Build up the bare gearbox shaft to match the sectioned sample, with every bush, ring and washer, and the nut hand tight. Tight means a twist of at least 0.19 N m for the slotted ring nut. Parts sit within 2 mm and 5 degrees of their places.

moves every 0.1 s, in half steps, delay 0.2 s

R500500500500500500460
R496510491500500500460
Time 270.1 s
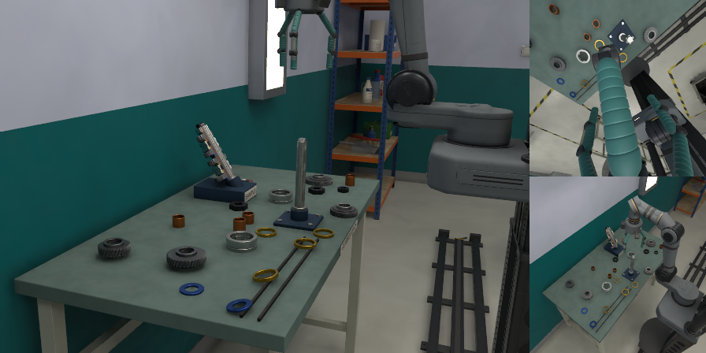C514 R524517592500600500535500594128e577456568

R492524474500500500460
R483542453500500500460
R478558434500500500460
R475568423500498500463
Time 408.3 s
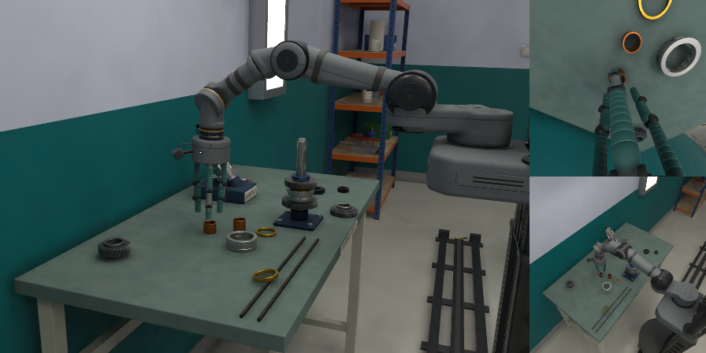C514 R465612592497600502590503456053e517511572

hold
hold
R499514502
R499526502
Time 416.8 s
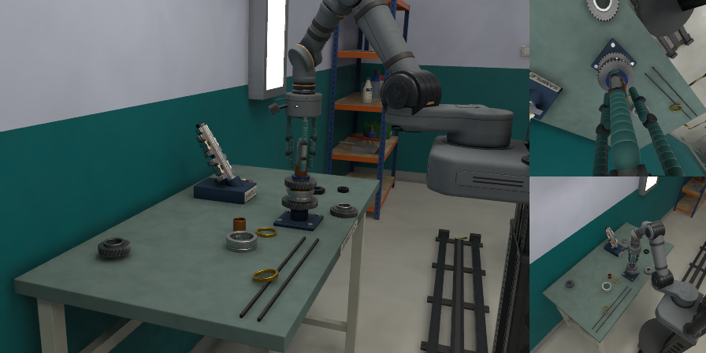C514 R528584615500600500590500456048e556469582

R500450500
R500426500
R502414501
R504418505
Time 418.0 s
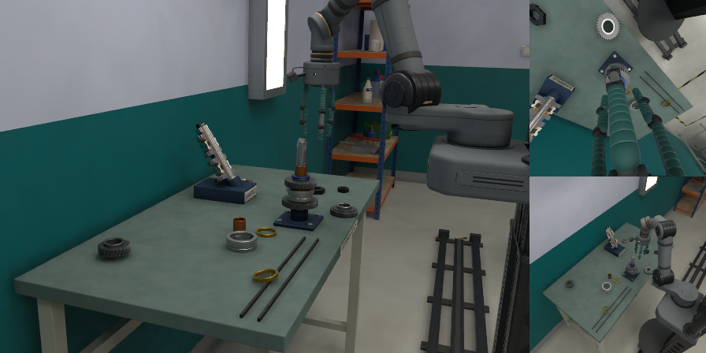C514 R541565623499600500590501456064e569461578

R547596531
R546596529
R546596524
R543588522
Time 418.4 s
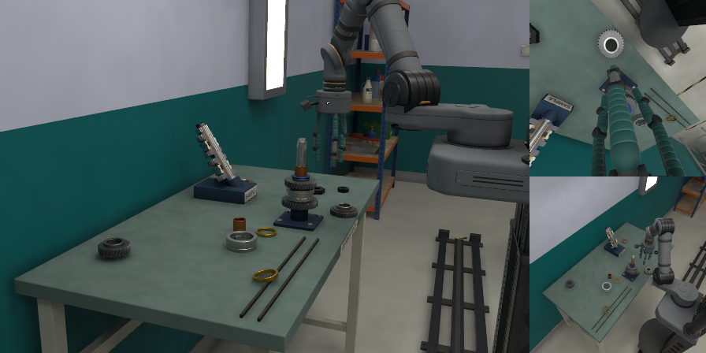C514 R552586629500600499590500456064e568467592

R540580523
R533566519503500499500
R525552517
R516534512
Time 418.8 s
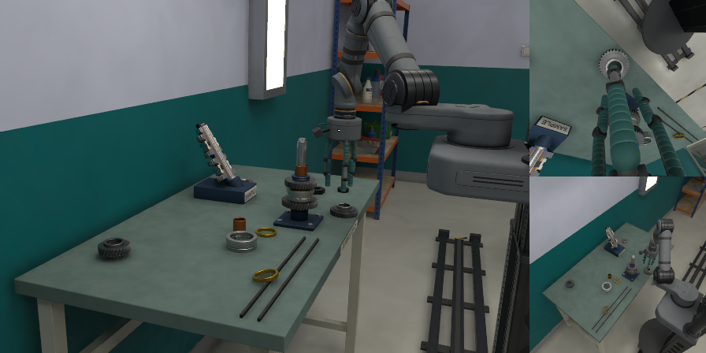C514 R561605634500600499590500456064e569478607

R510520506
R505510503
hold
hold
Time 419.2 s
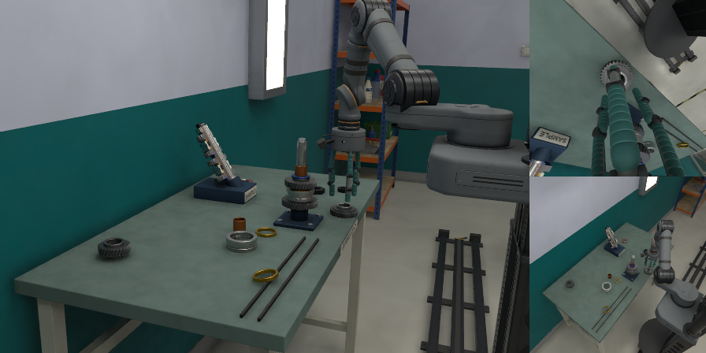C514 R564612636500600500590500456064e570484613

hold
R500512500
R500524500
R500528500
R500526500
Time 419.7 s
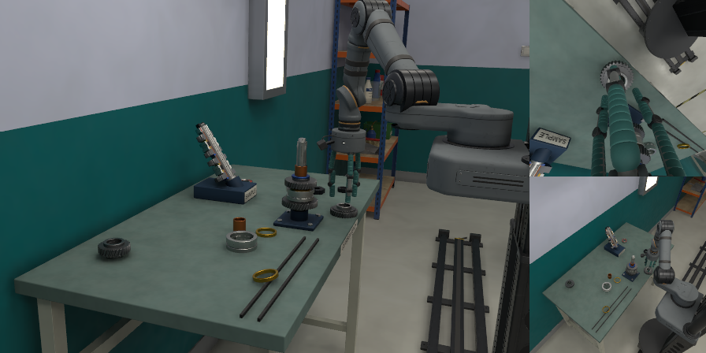C514 R565613636500600500590500456064e570485614

R500520500
R500512500
R500506500
hold
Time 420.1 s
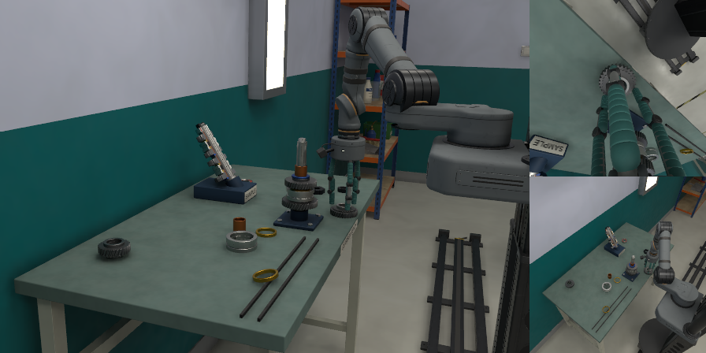C514 R565619636500600500590500456064e570489617

hold
R500500500500500500473
hold
hold
hold
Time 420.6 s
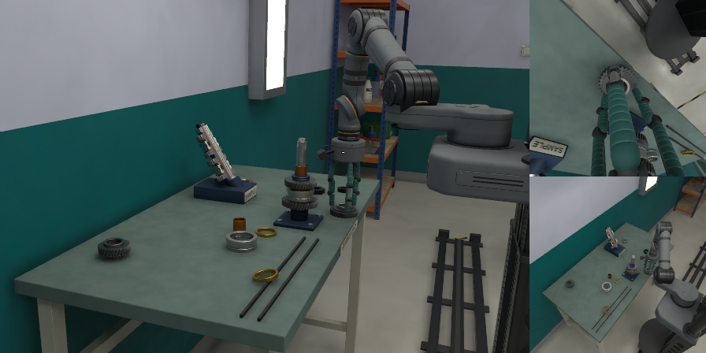C514 R565620636500600500590500456064e570490617

hold
hold
hold
hold
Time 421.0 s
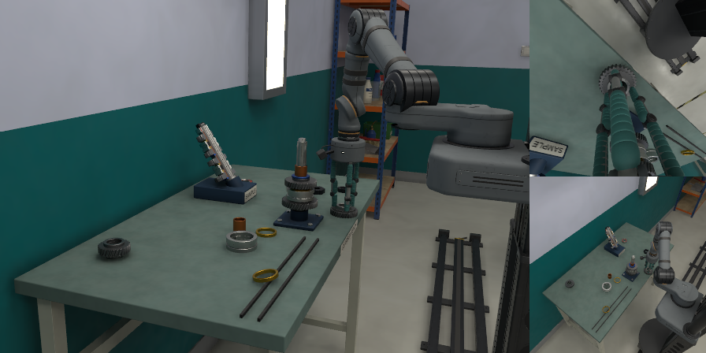C514 R565620636500600500590500456047e570490617

hold
hold
R500478500
R497452498
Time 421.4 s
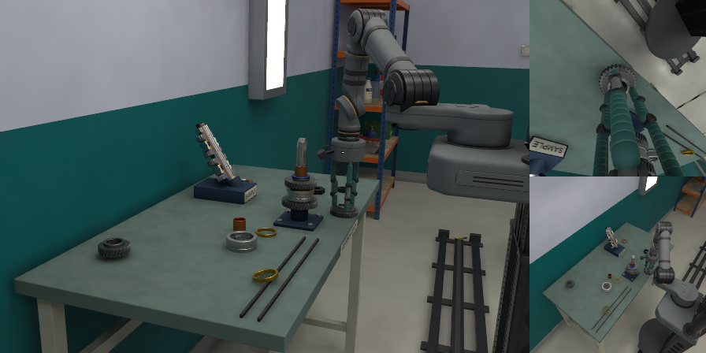C514 R565620636500600500590500456046e570490617

R490422494
R483400490
R477394487
R473396487
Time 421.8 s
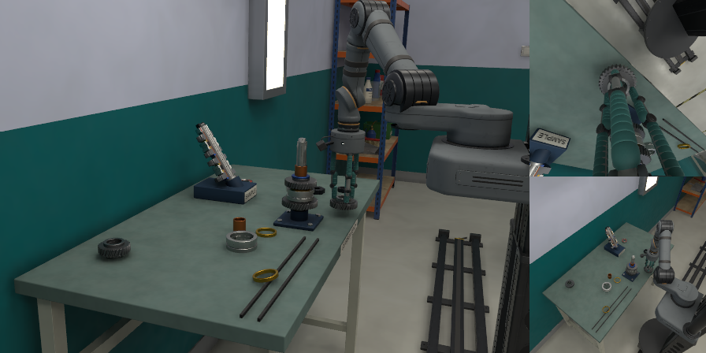C514 R564610636500600500590500456046e570483612

R472396484
R471394483
R471394483
R469394482
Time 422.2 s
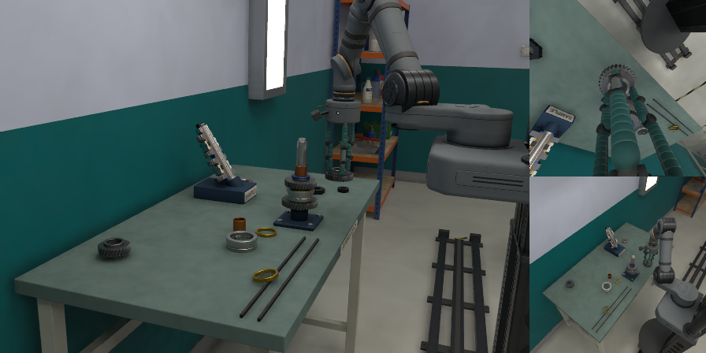C514 R558588633500600500590500456046e571469597

R463398481
R457402478
R447416472
R439432465
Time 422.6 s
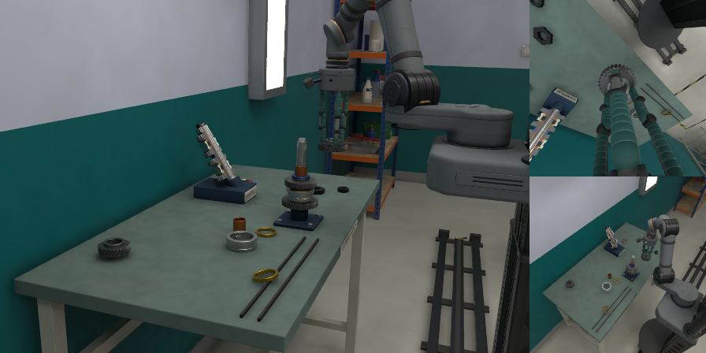C514 R551565628500600500590500456046e573461582

R432462461
R431488460
R439508465
R455516474
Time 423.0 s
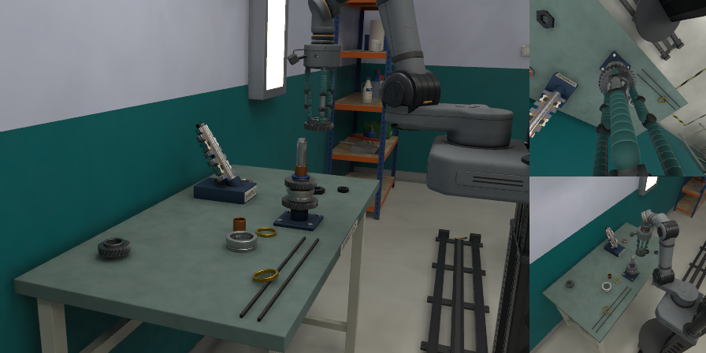C514 R539551621500600500590500456046e571459575

R476516486
R491512495
R500506500
hold
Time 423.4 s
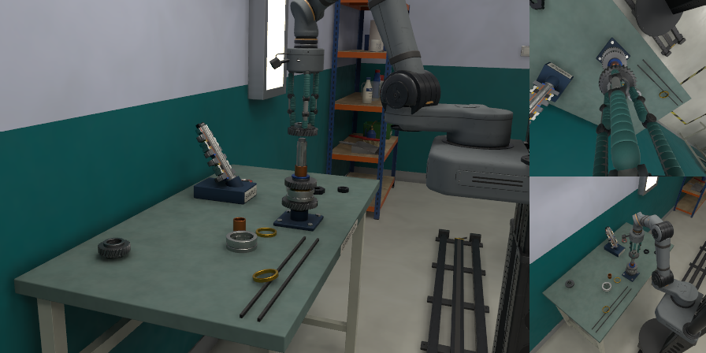C514 R528555615500600500590500456046e565461573

hold
hold
R503514499
R503536499
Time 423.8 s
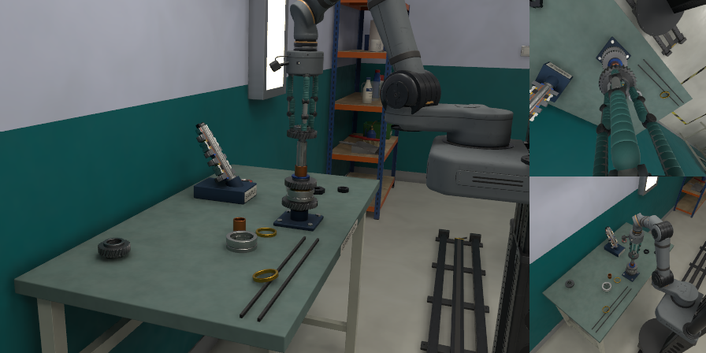C514 R528556615500600500590500456046e565461574

R501554498
R499562497
R502558497
R502546497
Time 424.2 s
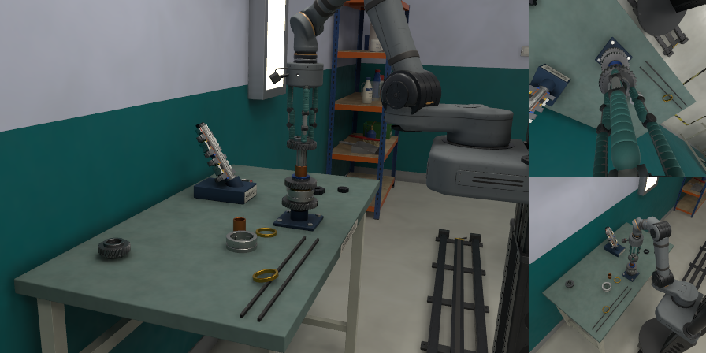C514 R528566615500600500590500456046e563463575

R501530498
R502520501
R502512501
R502506501
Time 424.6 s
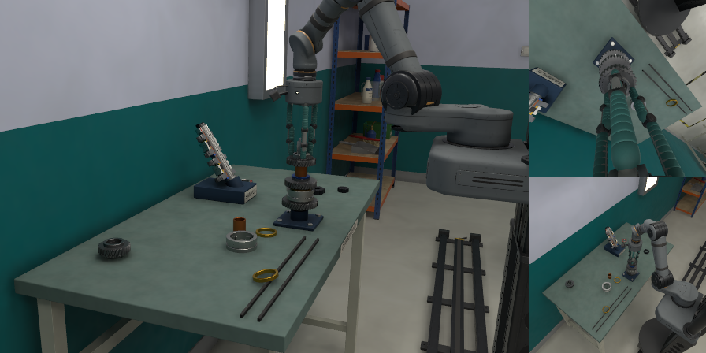C514 R528576615500600500590500456046e559466579

R501502498
hold
hold
hold
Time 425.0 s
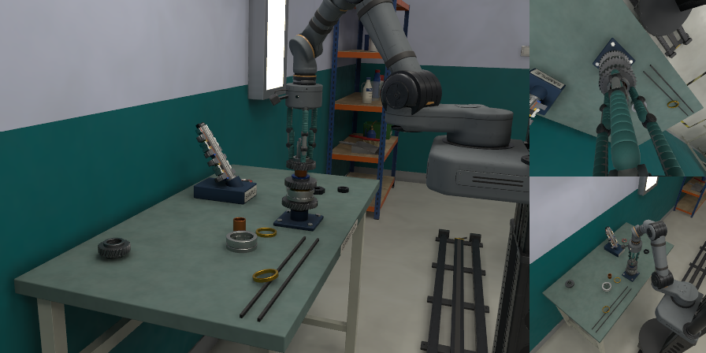C514 R528578615500600500590500456046e558467580

R500510500
R500526500
R501526498
R501520498500500500514
R501508498500500500513
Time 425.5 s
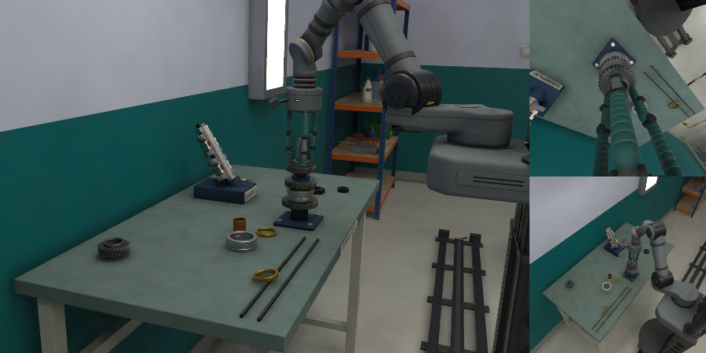C514 R528581615500600500590500456046e557468581

hold
hold
R500502500
hold
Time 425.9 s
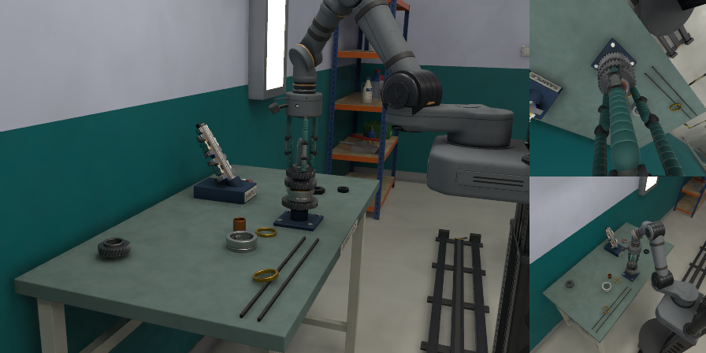C514 R528584615500600500590500456058e556469582

hold
hold
R500478500500500500517
R500452500
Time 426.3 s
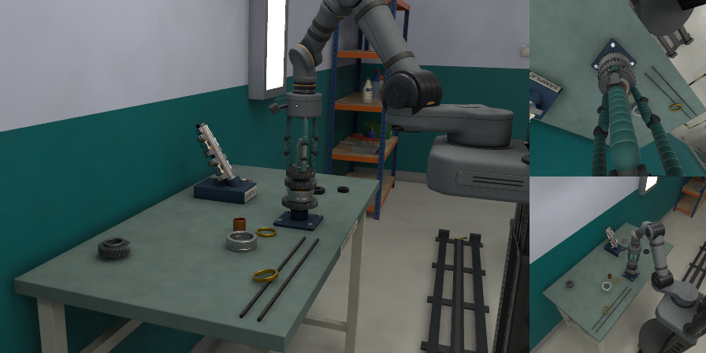C514 R528584615500600500590500456059e556469582

R500426500500502500500
R498416499500504500500
R497422498500504500500
R491434492498504499500
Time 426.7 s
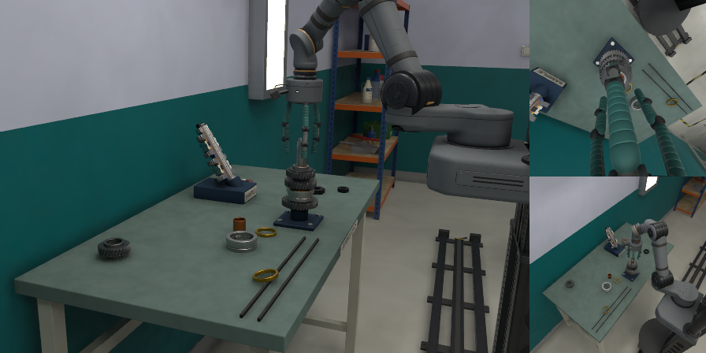C514 R528572615500600501590501455076e559465578

R473452475498506499500
R453472454500506500500
R434496434500506500500
R426520427498506499500
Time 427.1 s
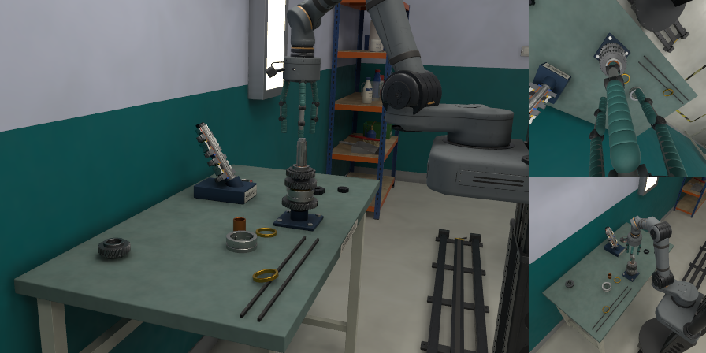C514 R524559611499600500588501452076e563462573

R437550438498506499500
R449576452500504500500
R464594466502504501500
R476604474501506503500
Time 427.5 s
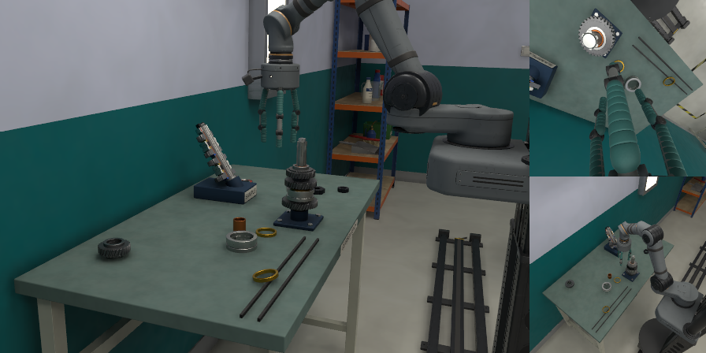C514 R510566597501600500586500448076e554465567

R484610484501506503500
R492608491501506503500
R494602494501506503500
R497594498501504503500
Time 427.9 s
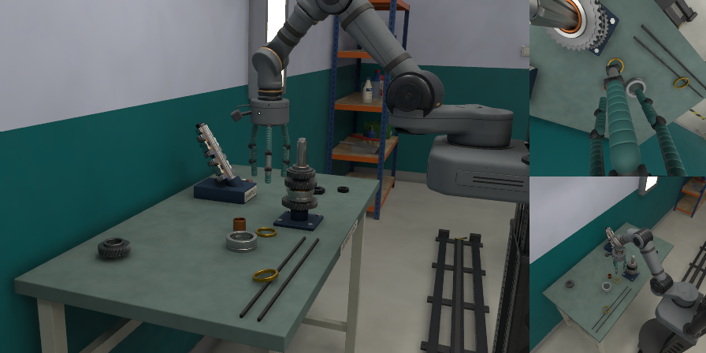C514 R505589591501600500584499445076e542474568

R498580499501504503500
R502564501
R502544501499502502500
R502526501
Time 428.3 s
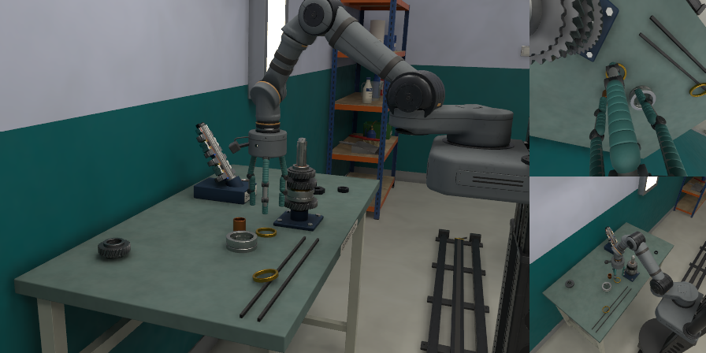C514 R504608591500600500582500442076e534485572

R499510502502502501500
R500502500
hold
hold
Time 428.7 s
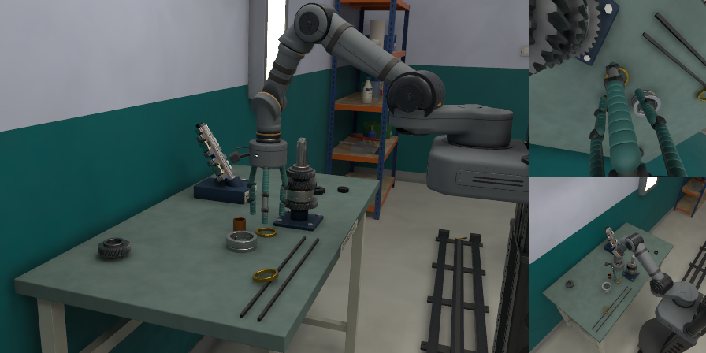C514 R504613591500600500581500441076e531490573

R499518502
R500534500
R500540500
R500538500
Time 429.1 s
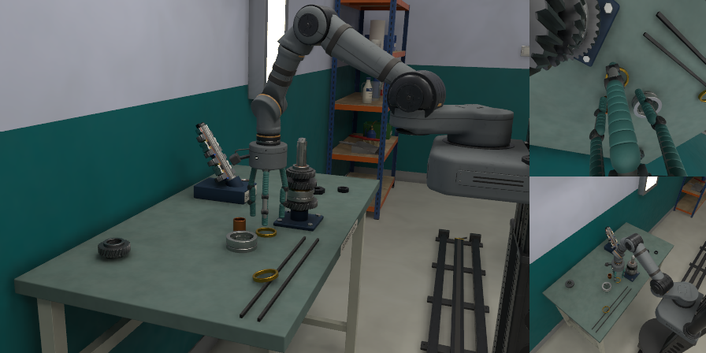C514 R504616591500600501581500441076e531491574

R501530498
R500520500
R500510500
hold
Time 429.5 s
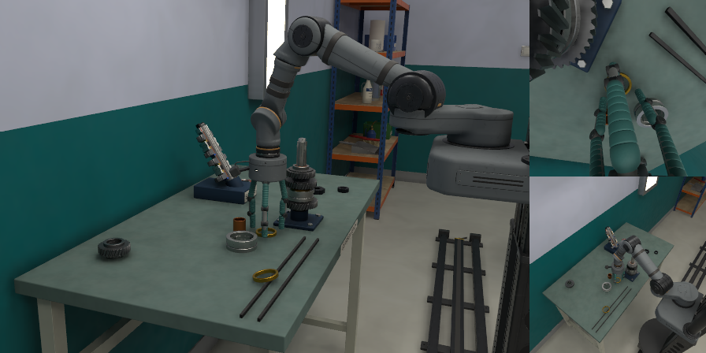C514 R504623591500600500581500441076e528497575

hold
R500498500500498500473
hold
R500500500500500500500
hold
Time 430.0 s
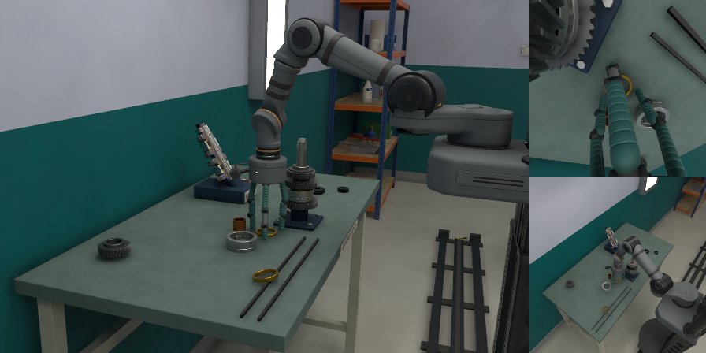C514 R504624591500600500581500441075e528498575

hold
hold
hold
hold
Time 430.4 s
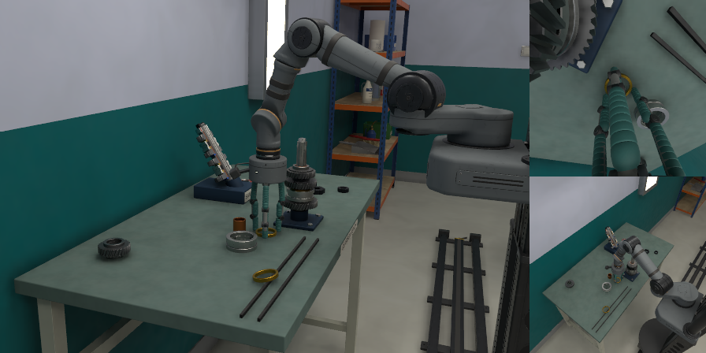C514 R504624591500600501581500441057e528498575

R500500500500500500490
hold
hold
hold
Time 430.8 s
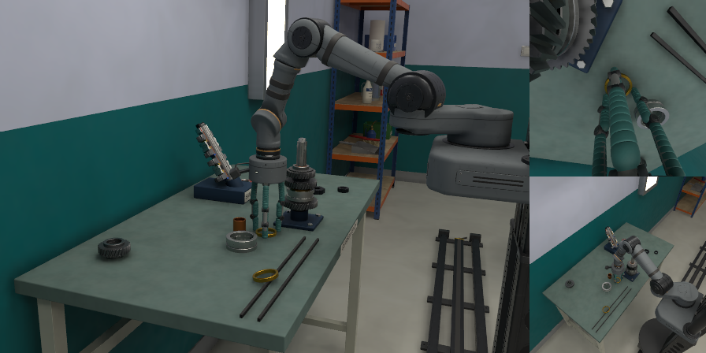C514 R504624591500600500581500441056e528498575

hold
R502480501
R503454502
R507426504
R511410509
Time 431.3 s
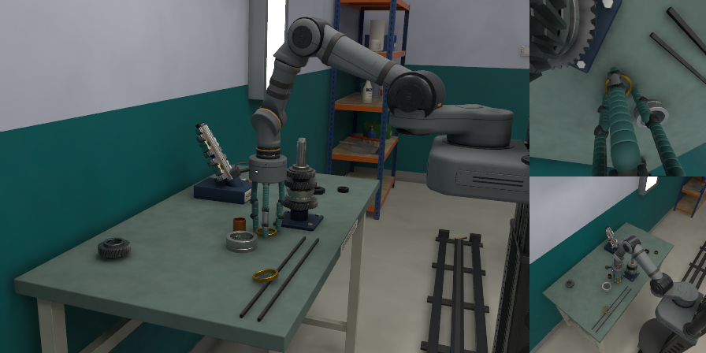C514 R504623591500600501581500441056e528497575

R514400512
R514396515
R515394513
R515394513
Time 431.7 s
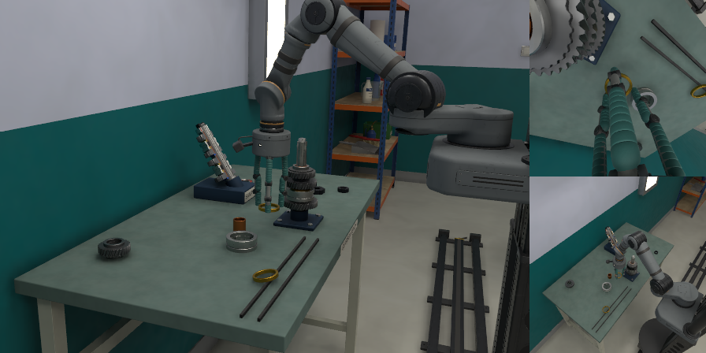C514 R506604592499600501581501441056e536483572

R514396515
R515398518
R520400521
R526404527
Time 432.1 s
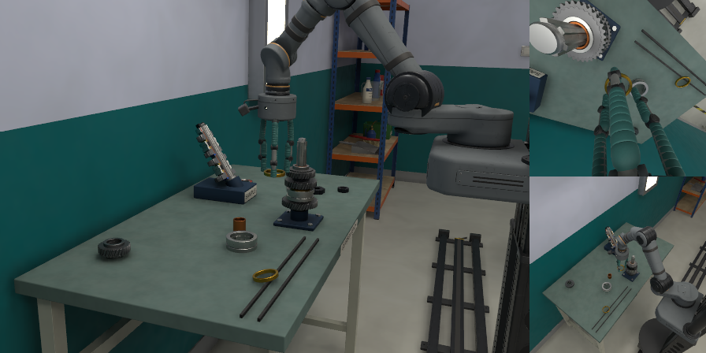C514 R510581596499600501581501441056e548470568

R536418534
R544440544
R551468552
R552492553
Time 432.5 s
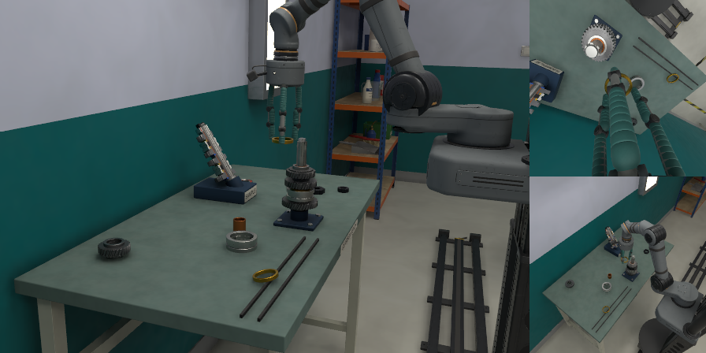C514 R515560601499600501581501441056e558463567

R546510545
R535520536
R520522521
R508518507
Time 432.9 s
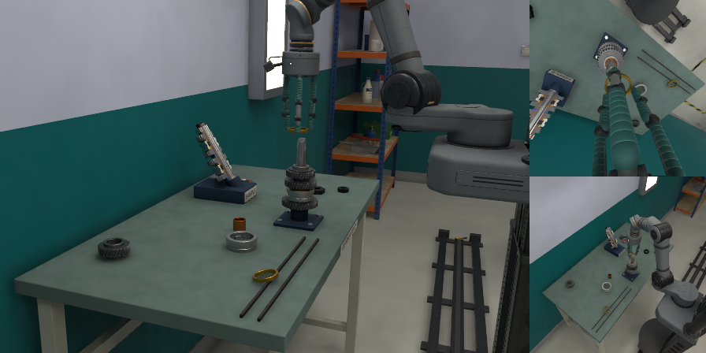C514 R526557612500600500581500441056e564461572

R500510500
hold
hold
hold
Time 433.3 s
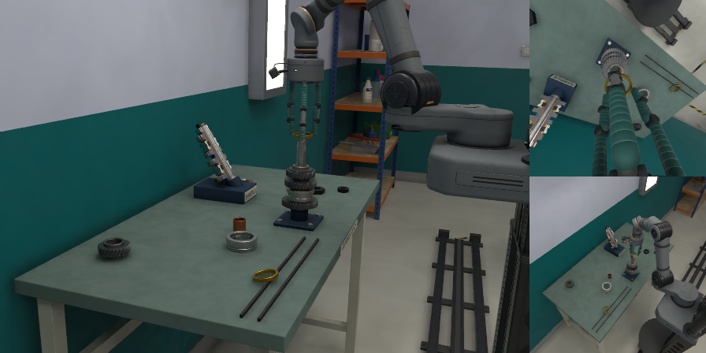C514 R529561615500600500581500441056e564462574

R500518500
R499538502
R499556502
R499564502
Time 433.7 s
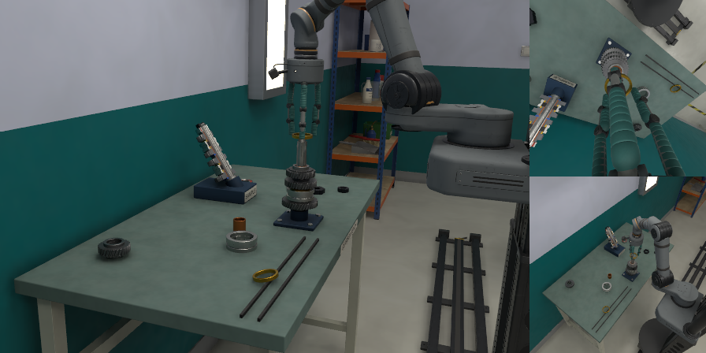C514 R529562615500600500581500441056e563462575

R500560500
R500550500
R500536500
R500524500
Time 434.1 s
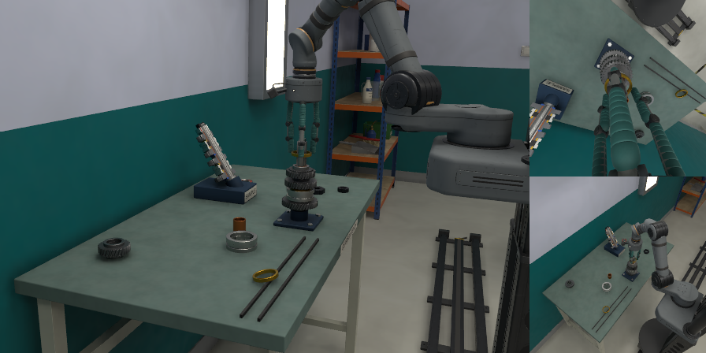C514 R528575615500600500581500441056e559466579

R500516500
R500512500
R500512500
R500510500
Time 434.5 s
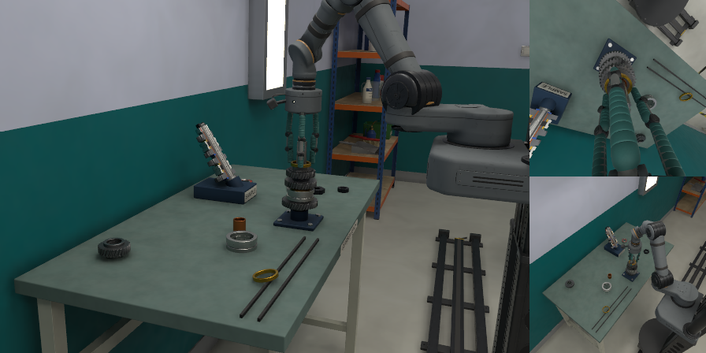C514 R528582615500600500581500441056e557468582

hold
hold
R500502500500500500515
hold
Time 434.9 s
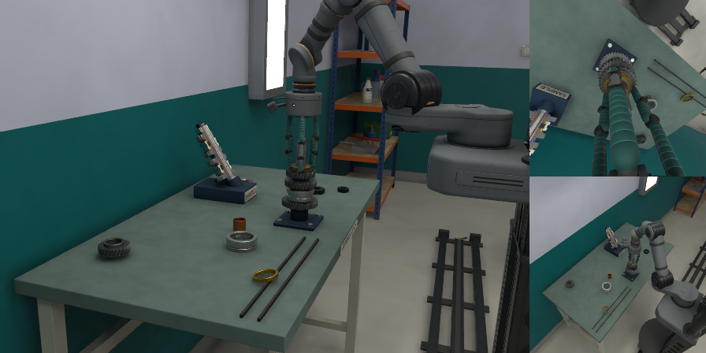C514 R528584615500600500581500441056e556469582

R500500500
hold
hold
hold
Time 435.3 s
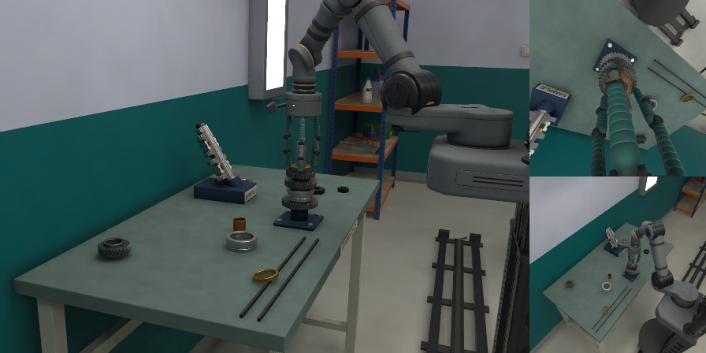C514 R528584615500600500581500441071e556469582

R500476500500500500505
R500450500
R502428501
R502418501
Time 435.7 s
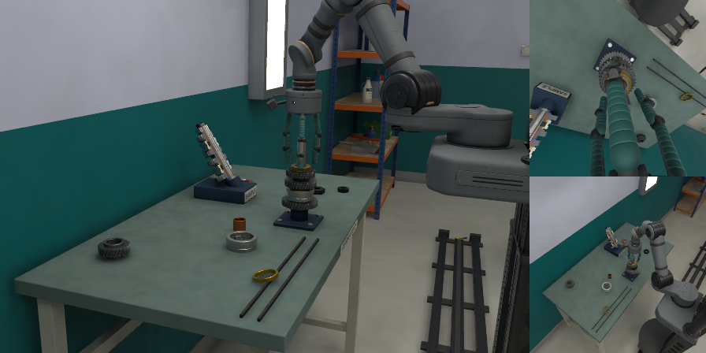C514 R528580615500600501581500441076e557468581

R500422504
R502436513
R510456538
R519474567
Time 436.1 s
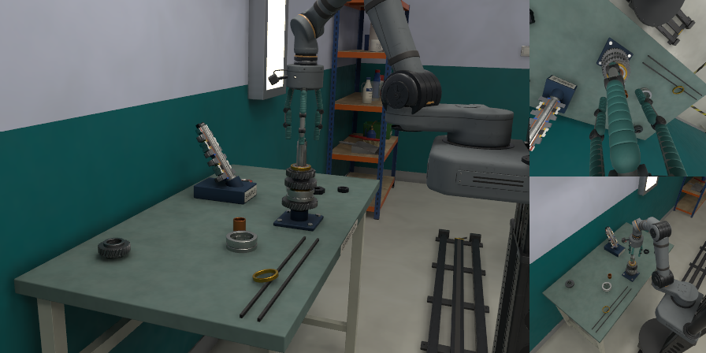C514 R528563616500600501581501441076e563463576

R526498591
R527520601
R526542598
R524556590
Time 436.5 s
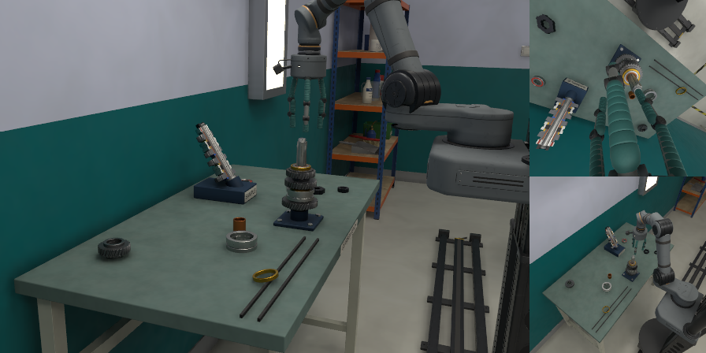C514 R533559631500600500581500441076e565464584

R522566586
R521572584
R522574582
R520576581
